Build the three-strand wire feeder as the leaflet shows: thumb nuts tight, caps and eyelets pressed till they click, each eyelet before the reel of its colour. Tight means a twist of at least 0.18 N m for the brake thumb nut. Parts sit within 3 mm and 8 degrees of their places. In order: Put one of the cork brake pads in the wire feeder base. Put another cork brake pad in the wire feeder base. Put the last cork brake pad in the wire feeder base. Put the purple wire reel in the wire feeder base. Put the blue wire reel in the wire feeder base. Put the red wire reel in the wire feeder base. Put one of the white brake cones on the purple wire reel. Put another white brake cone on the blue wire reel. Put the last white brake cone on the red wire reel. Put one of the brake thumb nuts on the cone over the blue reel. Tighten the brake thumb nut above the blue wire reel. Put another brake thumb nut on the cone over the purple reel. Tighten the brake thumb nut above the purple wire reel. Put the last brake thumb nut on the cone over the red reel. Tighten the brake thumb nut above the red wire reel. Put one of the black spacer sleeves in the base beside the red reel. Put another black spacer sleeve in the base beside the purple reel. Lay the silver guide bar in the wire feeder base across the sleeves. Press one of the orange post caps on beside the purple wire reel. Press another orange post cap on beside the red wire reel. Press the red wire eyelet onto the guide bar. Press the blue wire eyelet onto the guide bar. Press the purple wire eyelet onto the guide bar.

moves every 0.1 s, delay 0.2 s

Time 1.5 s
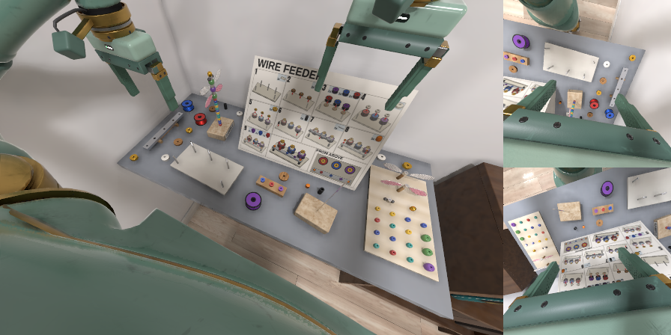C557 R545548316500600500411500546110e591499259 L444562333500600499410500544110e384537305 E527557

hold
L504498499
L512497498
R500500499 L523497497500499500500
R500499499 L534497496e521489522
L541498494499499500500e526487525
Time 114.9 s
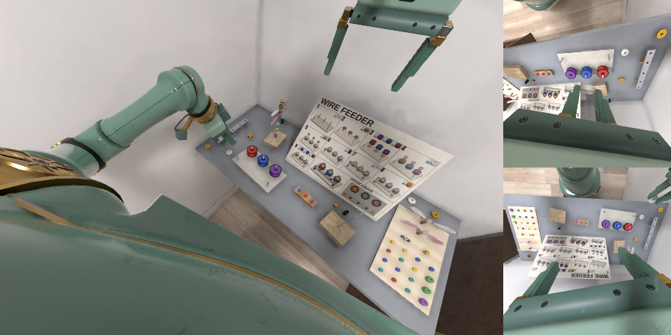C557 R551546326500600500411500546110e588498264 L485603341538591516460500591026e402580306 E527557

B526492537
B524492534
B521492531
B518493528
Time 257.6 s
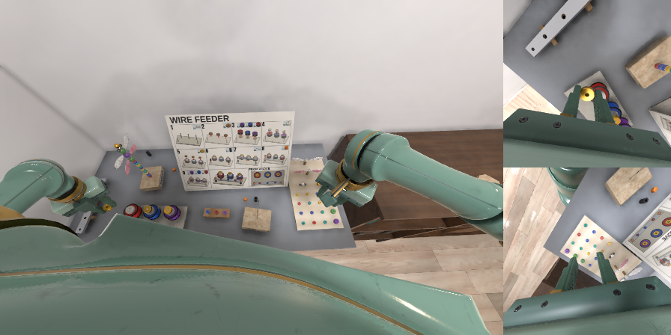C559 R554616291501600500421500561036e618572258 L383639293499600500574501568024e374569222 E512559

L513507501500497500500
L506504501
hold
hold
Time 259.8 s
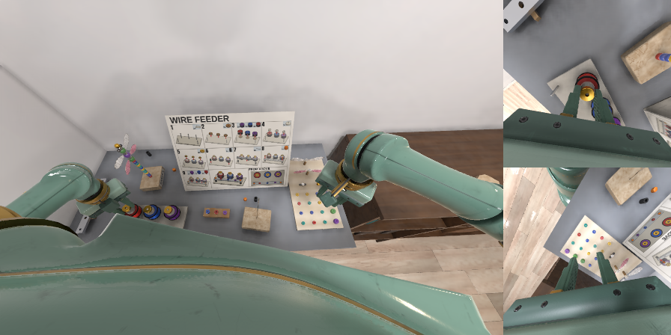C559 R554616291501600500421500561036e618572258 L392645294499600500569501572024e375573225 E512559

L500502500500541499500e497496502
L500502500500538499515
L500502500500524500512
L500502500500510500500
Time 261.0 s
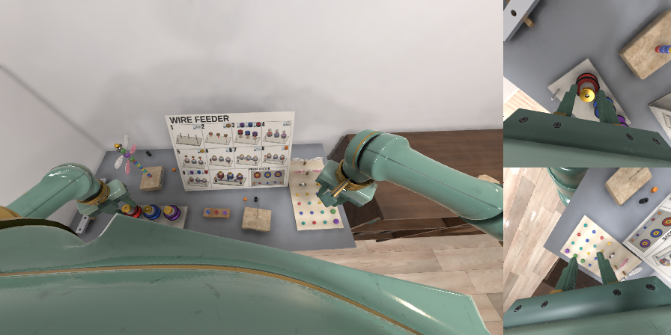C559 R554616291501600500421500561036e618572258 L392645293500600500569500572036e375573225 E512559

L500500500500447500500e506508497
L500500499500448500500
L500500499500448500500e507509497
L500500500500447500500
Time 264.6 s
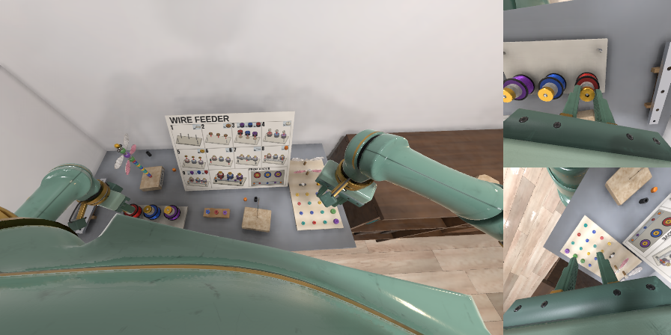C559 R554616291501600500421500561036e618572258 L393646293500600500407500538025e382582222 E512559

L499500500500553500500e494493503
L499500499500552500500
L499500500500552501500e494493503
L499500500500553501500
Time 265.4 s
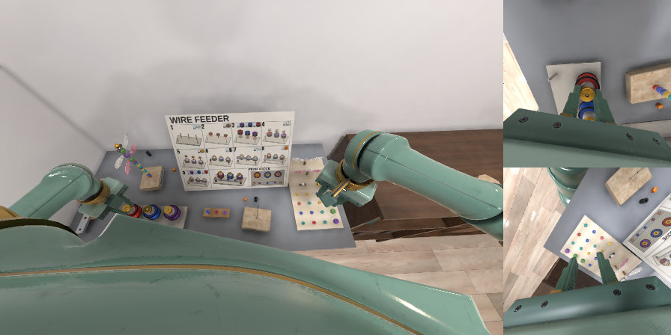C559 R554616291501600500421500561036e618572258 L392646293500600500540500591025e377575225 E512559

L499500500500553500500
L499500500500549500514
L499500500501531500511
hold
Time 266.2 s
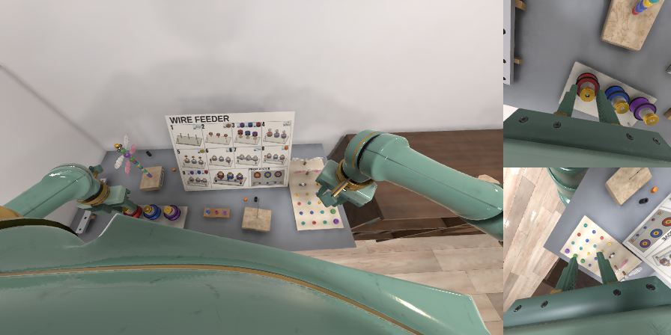C559 R554616291501600500421500561036e618572258 L392646294500600501598500519036e374570226 E512559

L500500500500449500500e506509497
L500499500500447500500
L500499499499447500500e506509497
L500500500499447500500
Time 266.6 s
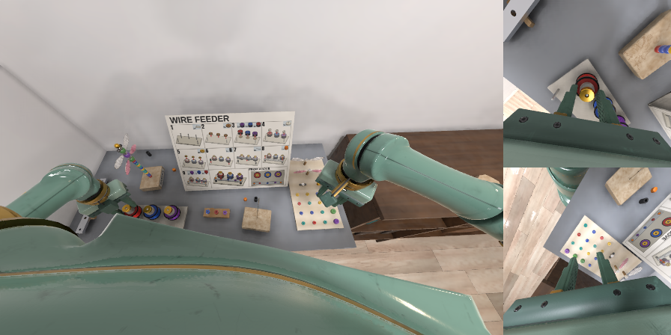C559 R554616291501600500421500561036e618572258 L392645294500600501569500572036e375573225 E512559

L500500500500448500500
L500500499500448501500e506507497
L500499500500447501500
L500499500500447500500
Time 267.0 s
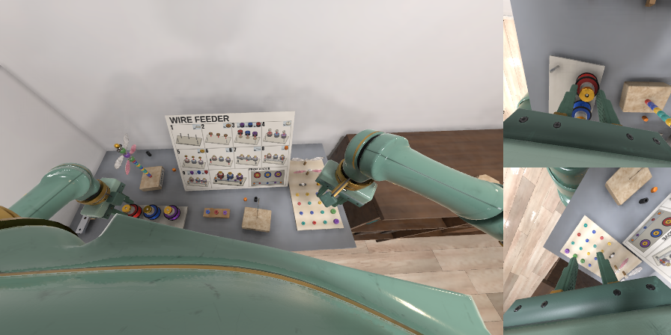C559 R554616291501600500421500561036e618572258 L392645293500600500497500600036e377576224 E512559

L500500500500447500500e507509497
L500500500500447500500
L500500500500448500500
L500500500500448500500e507509498
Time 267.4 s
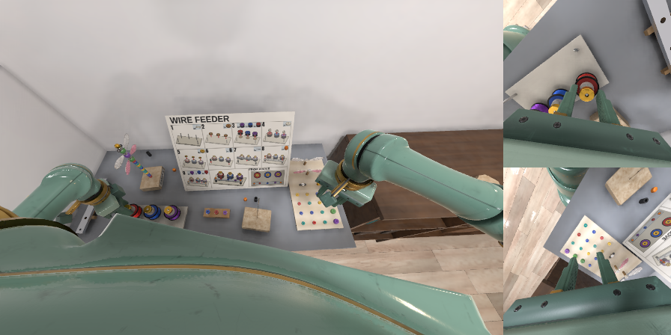C559 R554616291501600500421500561036e618573258 L392646293500600499433500574036e380580223 E512559

L500500500500447500500
L501499500500447500500
L501499499500448500500e507508498
L500500499500447500500
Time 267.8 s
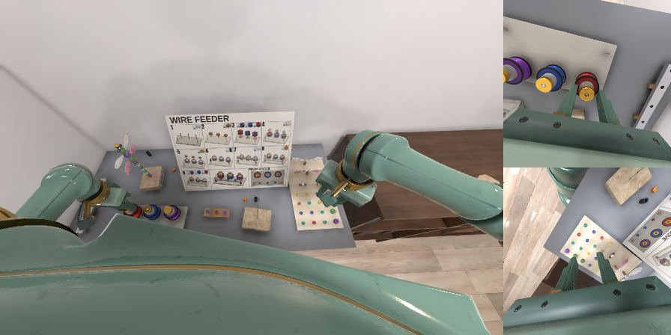C559 R554616291501600500421500561036e618572258 L393645293500600499400500494036e383583222 E512559

L499500500500447500500
L499500500500447500500e508508499
L500500500500447500500
L500500500500451500500e509508499
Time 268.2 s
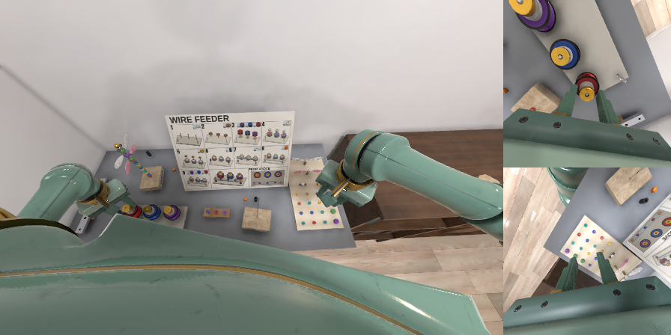C559 R554616291501600500421500561036e618572258 L393645293501600500435500424036e386586221 E512559

L500500500500470500500
L500500499500490500500
hold
L500499500500500500464
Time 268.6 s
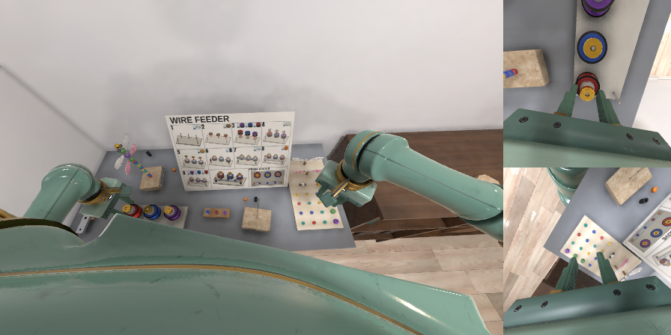C559 R554616291501600500421500561036e618573258 L393646294501600500486500401036e389589221 E512559

hold
hold
hold
hold
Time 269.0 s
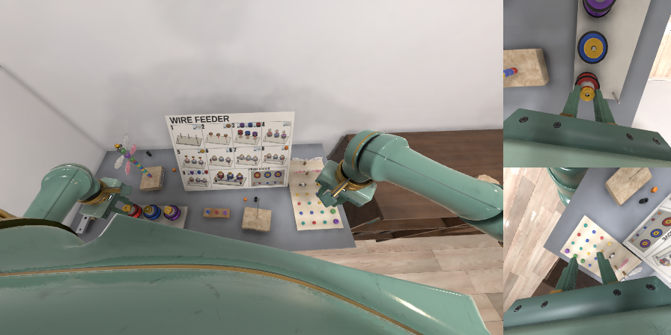C559 R554616291501600500421500561036e618573258 L393646294501600500487500401025e389589221 E512559

hold
L500500500500522500500
L500500500500545500500
L500499500500552500500e493494500
L500499500500553500500
L500499499500553500500
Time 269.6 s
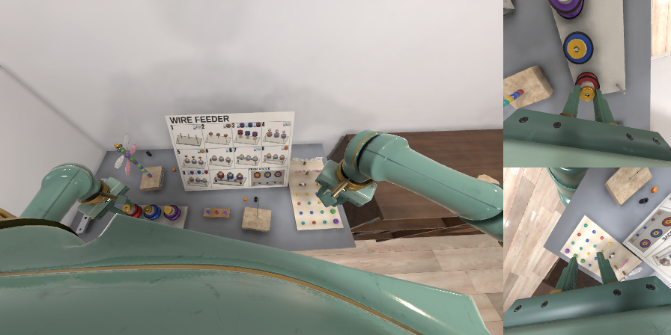C559 R554616291501600500421500561036e618573258 L393646293501600500446500416025e387587222 E512559

L500499499500553500500e494493500
L500499499500552500500
L500499499500552500500
L500499499500553500500e493492502
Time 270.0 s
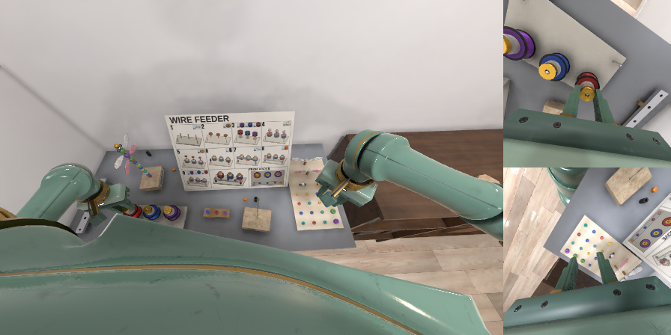C559 R554616291501600500421500561036e618572258 L393645293500600499402500479025e384584222 E512559

L500499499500553500500
L500499499500553500500e494492502
L500499499500553500500
L499499499500552500500e494492502
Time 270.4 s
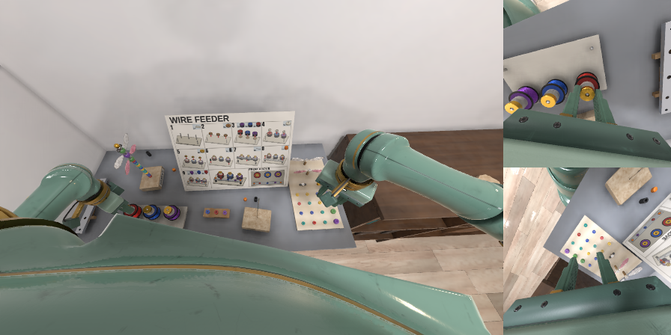C559 R554616291501600500421500561036e618572258 L393645293500600500417500556025e381581222 E512559

L499499499499553500500
L499499499500553500500e494492503
L499499500500553500500
L499499500500553501500e495493503
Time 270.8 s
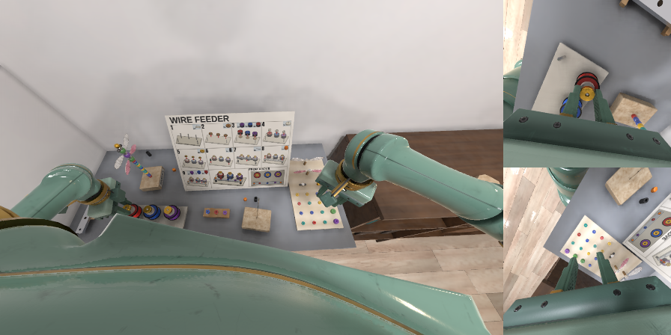C559 R554616291501600500421500561036e618572258 L392646293500600500482500598025e378577223 E512559

L499499500500552501500
L499499500500552500500e495493503
L499499500500553500500
L499499500500553500500
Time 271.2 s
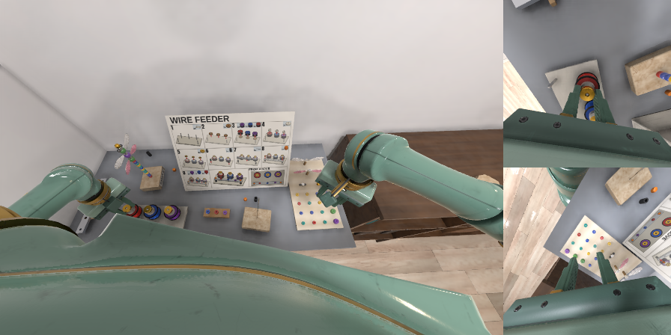C559 R554616291501600500421500561036e618573258 L392646293500600500558500582025e376574225 E512559

L499499500500549500515e496494503
L499499500500531500511
hold
hold
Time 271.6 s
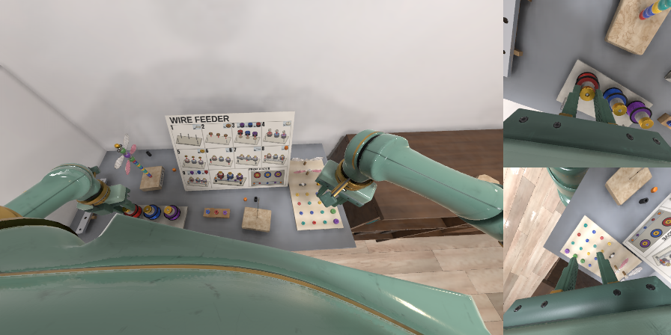C559 R554616291501600500421500561036e618572258 L392646294500600500598500522039e374571226 E512559

L501500500500496500500
L501500500500478500500
L500500500500458500500
L499499500500448500500e506509495
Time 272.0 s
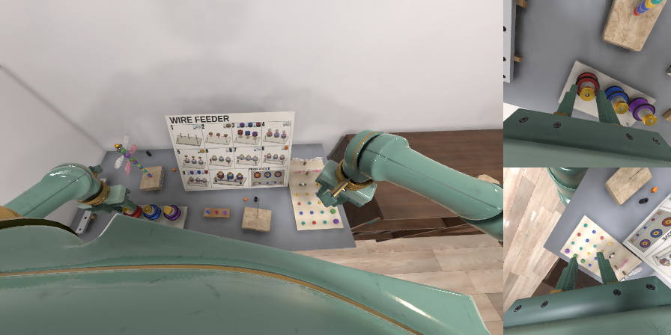C559 R554616291501600500421500561036e618572258 L392646294500600500597500524036e374571226 E512559

L500499500500447501500
L500500500500448501500
L500500500500448500500e506508497
L500500500500447500500
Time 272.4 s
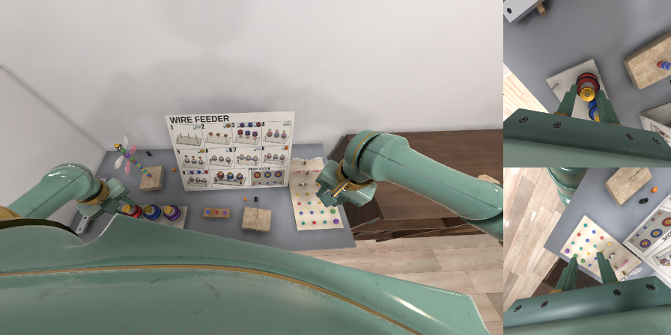C559 R554616291501600500421500561036e618572258 L392645293499600500553500585036e376574225 E512559

L500500499500447500500e506508497
L499500500500447500500
L500500500500447500500e507509497
L500500500500448500500
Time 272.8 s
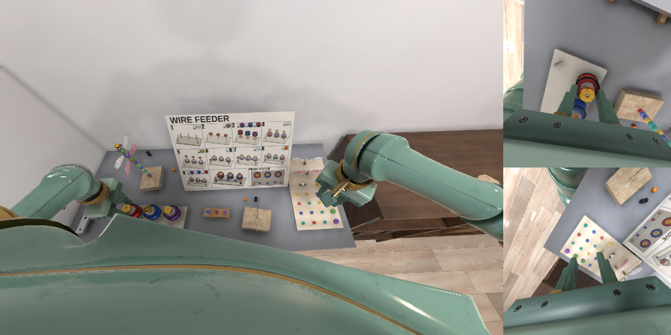C559 R554616291501600500421500561036e618572258 L392646293500600500477500597036e378577224 E512559

L500500500500447500500
L500499499500447500500e507508498
L501499499500447500500
L501500500500447500500e507509499
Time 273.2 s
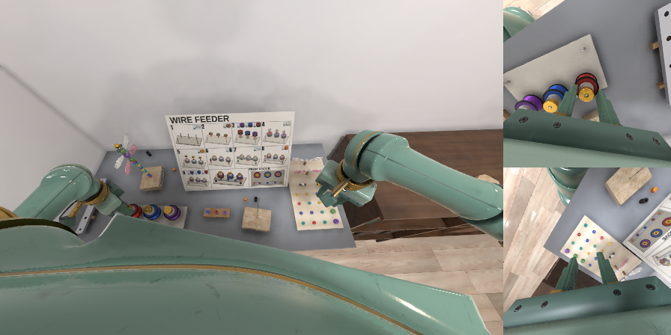C559 R554616291501600500421500561036e618572258 L392646293500600500414500551036e381580223 E512559

L500500500500447500500
L500500500500447500500e507508499
L500499500500447500500
L500499500500447500500e508508500
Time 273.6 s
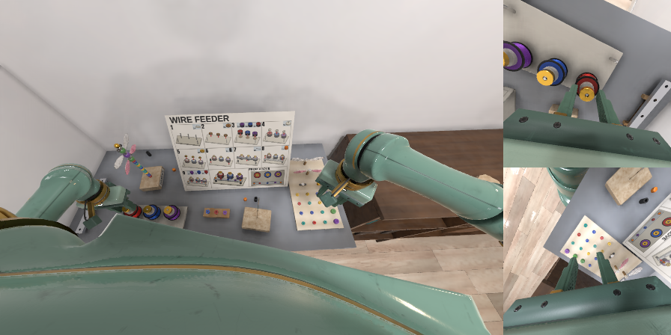C559 R554616291501600500421500561036e618572258 L393645293500600500403500474036e384584221 E512559

L500499500500448500500
L500500500500448500500
L500500500500451500500e508508500
L500500500500469500500
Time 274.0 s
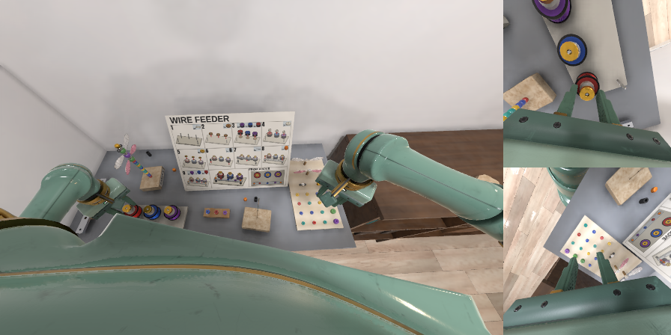C559 R554616291501600500421500561036e618573258 L393645293500600500451500413036e387587221 E512559

L500500499500489500500
hold
L500499500500500500464
hold
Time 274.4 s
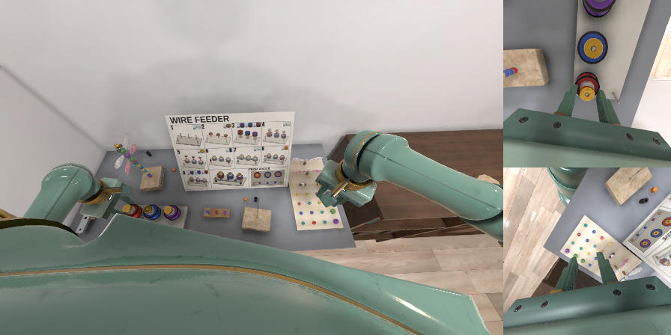C559 R554616291501600500421500561036e618573258 L393646294500600500487500401036e389589221 E512559

hold
hold
L500500500500504500500
L500500500500523500500
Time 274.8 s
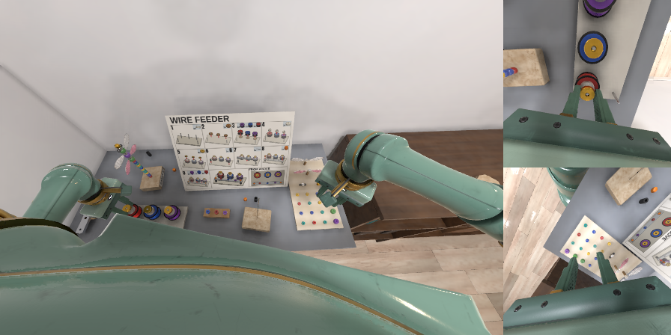C559 R554616291501600500421500561036e618573258 L393646294500600500487500401025e389589221 E512559

L500500500500542500500e494495500
L500500500500550500500
L500500500500553500500e493493500
L500499499500553500500
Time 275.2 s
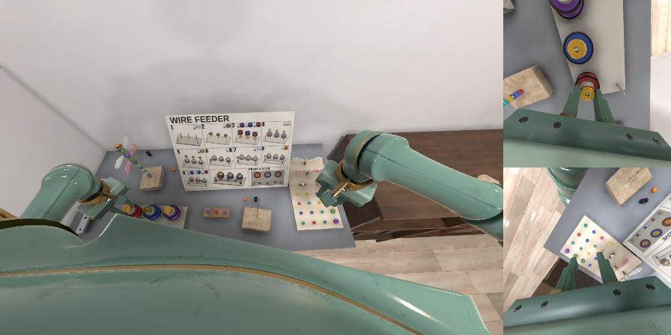C559 R554616291501600500421500561036e618572258 L393645293500600500447500415025e387588221 E512559

L500499499500553500500e494493501
L500499499500553500500
L500499499500552500500
L500500499499553500500e493492502
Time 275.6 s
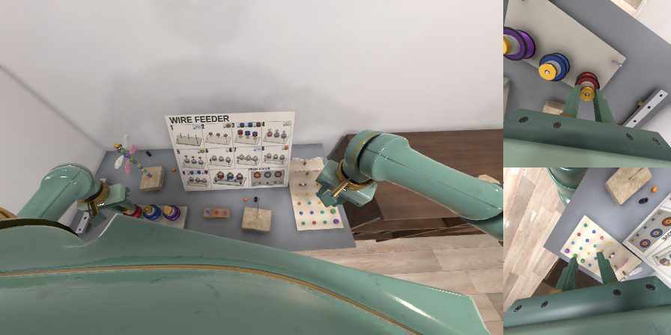C559 R554616291501600500421500561036e618572258 L393645293500600500402500480025e384584221 E512559

L500500499499553500500
L500500499500553500500e494493502
L499499499500553500500
L499500499500553500500e494493502
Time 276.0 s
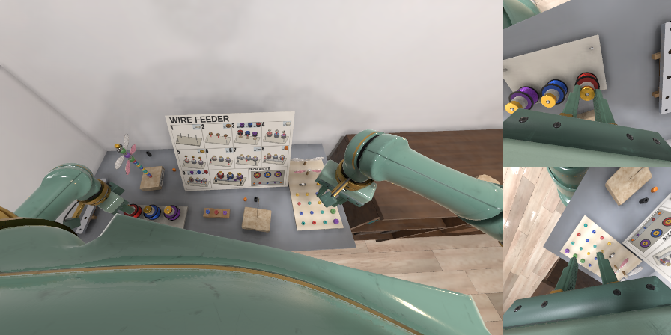C559 R554616291501600500421500561036e618573258 L393646293500600500417500555025e381581222 E512559

L499500499500552500500
L499500499500552500500e495493503
L499499500500553501500
L499499500500553501500e494492504
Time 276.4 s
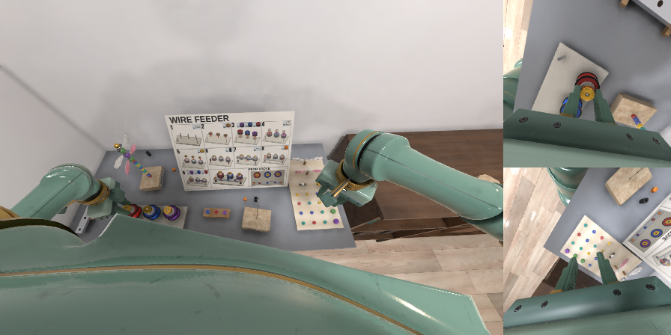C559 R554615291501600500421500561036e618572258 L392645293500600500481500598025e379578223 E512559

L499499500500553500500
L499499500500553500500e495493504
L499499500500553501500
L499499501500553501500
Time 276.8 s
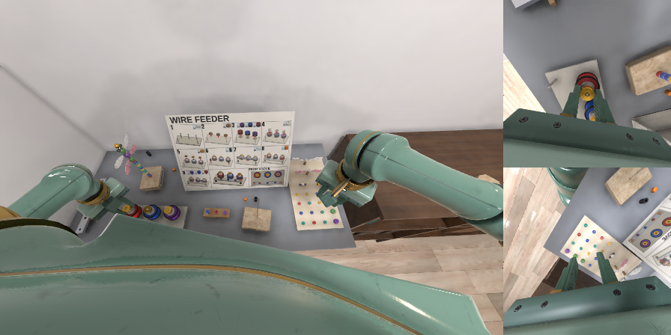C559 R554616291501600500421500561036e618572258 L392645293500600500558500582025e376574225 E512559

L499500501500549500514e495493504
L499500501500530500511
L500500500500511500500
hold
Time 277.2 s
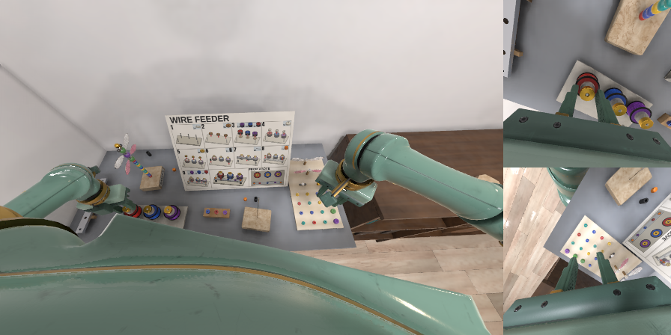C559 R554616291501600500421500561036e618572258 L392646294500600500598500522037e374571226 E512559

L500499500
L500499500
hold
hold
hold
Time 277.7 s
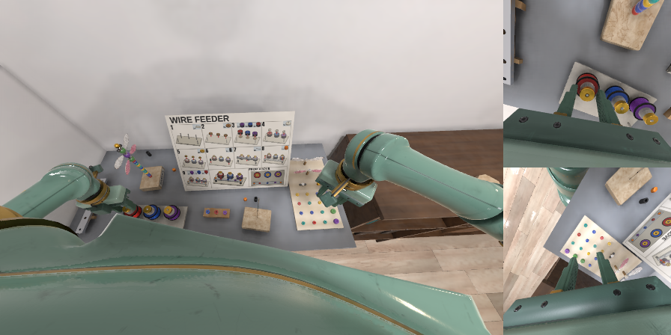C559 R554616291501600500421500561036e618572258 L392645294500600500598500518036e374570226 E512559

L500500500500478500500
L500500500500456500500e505507497
L500499500500447500500
L500499500500447501500e506509497
L500500500500447500500
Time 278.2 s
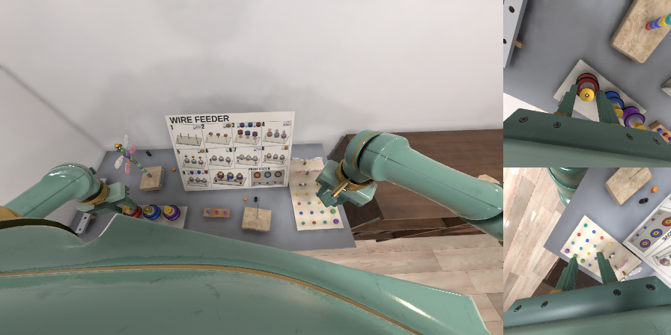C559 R554616291501600500421500561036e618572258 L392646294500600500588500548036e375572226 E512559

L501500500500447500500
L500499499500447500500e506508497
L500500499500447500500
L500500499500448500500e506508498
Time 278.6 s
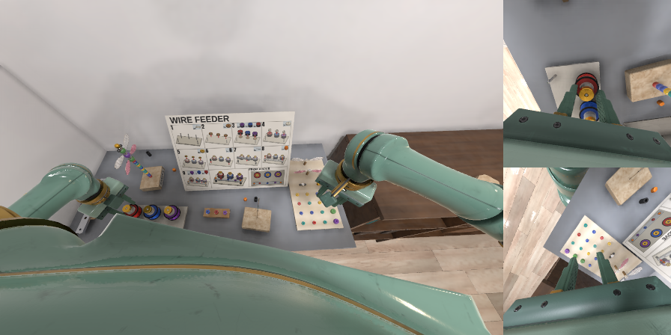C559 R554616291501600500421500561036e618573258 L392646293500600500526500597036e377575224 E512559

L500500500500448500500
L500499500500447500500e506508498
L500499499499447500500
L500500499499448500500e507508498
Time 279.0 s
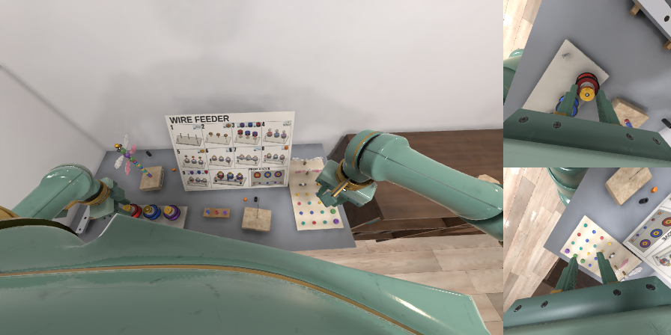C559 R554616291501600500421500561036e618572258 L392645293500600500449500586036e379579223 E512559

L500500500500447500500
L500500500500447500500
L500500500500447500500e507509498
L500500500500447500500
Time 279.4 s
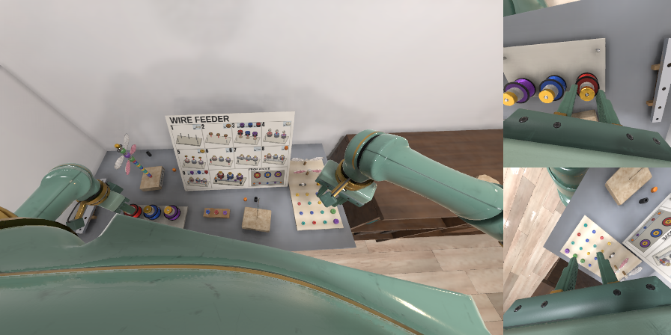C559 R554616291501600500421500561036e618573258 L393646292500600499403500524036e382582222 E512559

L500500500500448500500e508509499
L500500500500448500500
L500500500500447500500e508508499
L500500500500447500500
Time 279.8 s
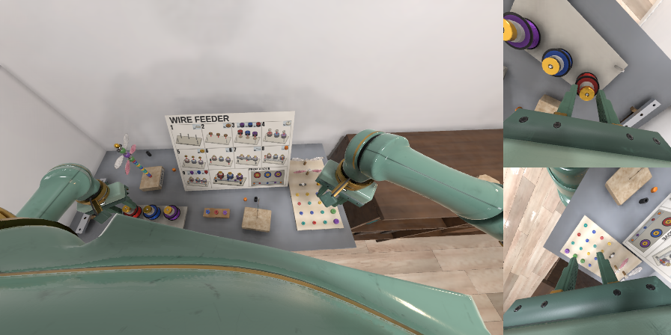C559 R554616291501600500421500561036e618572258 L393645293501600500415500447036e385585221 E512559

L500500500500451500500e508508499
L500499500500469500500
hold
hold
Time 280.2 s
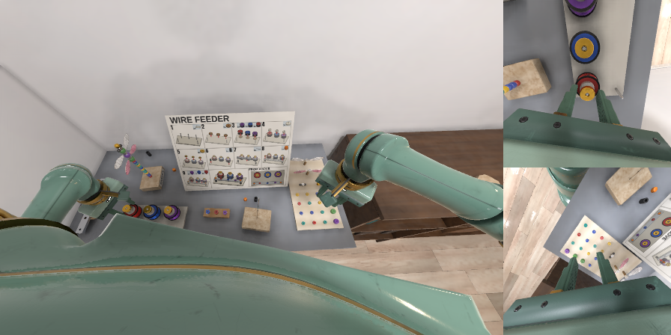C559 R554616291501600500421500561036e618572258 L393646294501600500477500403036e389589221 E512559

L500500499500500500464
hold
L500500500
hold
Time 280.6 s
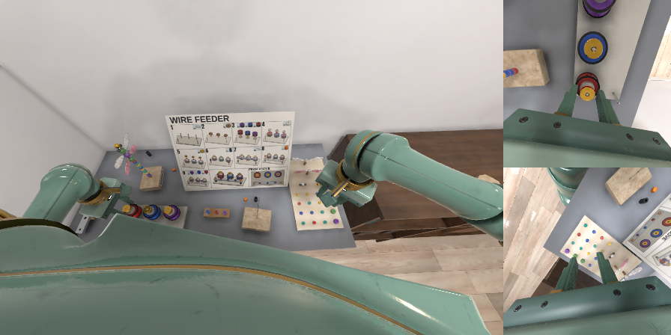C559 R554616291501600500421500561036e618572258 L393645293501600500487500401025e389589221 E512559

L500500500500504500500
L500500500500522500500
L500500500500542500500e494494500
L500500500500551500500
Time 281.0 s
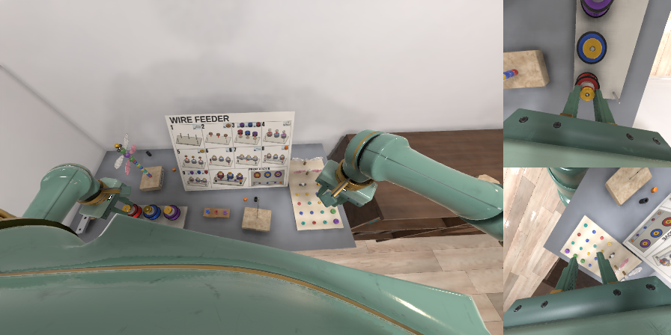C559 R554616291501600500421500561036e618572258 L393645293501600500480500402024e389589221 E512559

L500500500500553500500e493493501
L500500500500553500500
L500500500500553500500e494493501
L500500500500553500500
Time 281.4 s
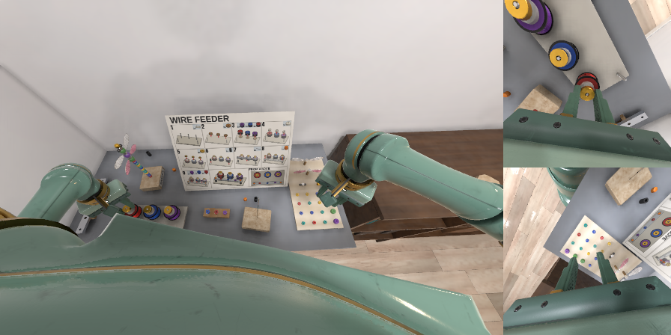C559 R554616291501600500421500561036e618572258 L393645293501600500418500443024e386586221 E512559

L499500500500553500500
L499500500500553500500e494494501
L499499500500553500500
L499500500500553500500
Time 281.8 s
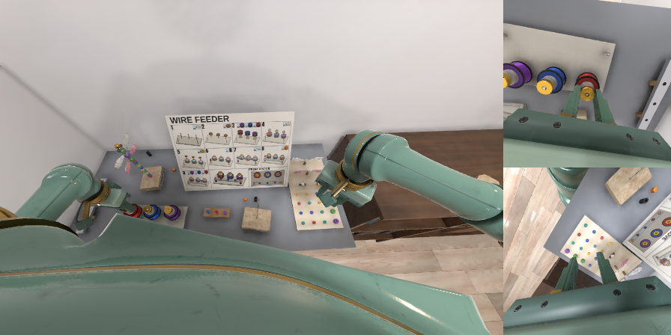C559 R554616291500600500421500561036e618573258 L393646293500600499402500519024e382582222 E512559

L499500500500552500500e494493502
L499500500500552500500
L499500500500553500500
L499499500500553500500e495493502
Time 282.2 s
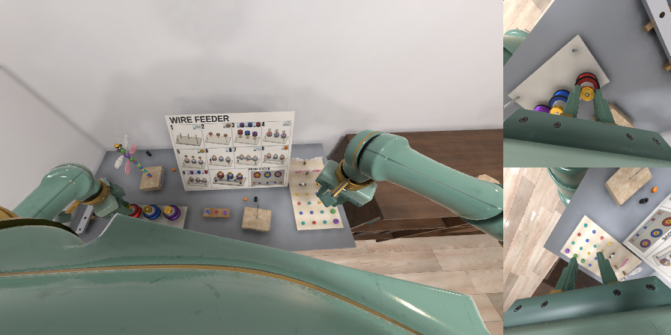C559 R554616291501600500421500561036e618572258 L392645293500600499445501583024e380579223 E512559

L499499500500553500500
L499499500500553500500
L499500501500553500500e495494503
L499500501501552500500
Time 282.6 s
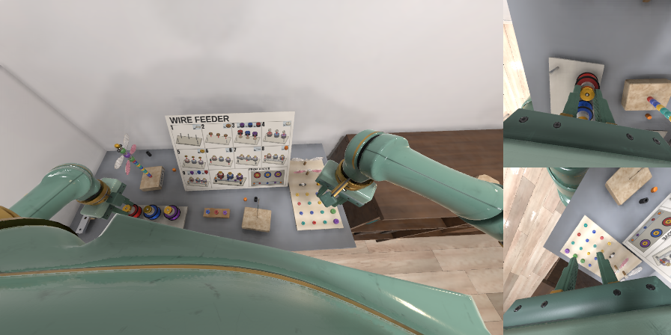C559 R554616291501600500421500561036e618572258 L392646293500600499521501598024e377576224 E512559

L499500501501552500500
L499500501501553500500
L499499501501550500514e496494502
L499499501500531500511
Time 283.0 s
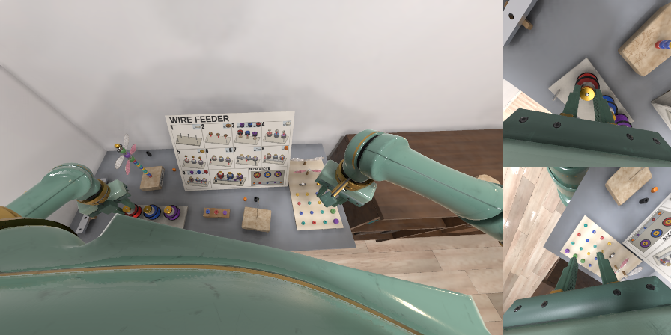C559 R554616291501600500421500561036e618572258 L392646294500600500585500553024e375573226 E512559

hold
hold
L500500499501496500500
L500500500501478500500
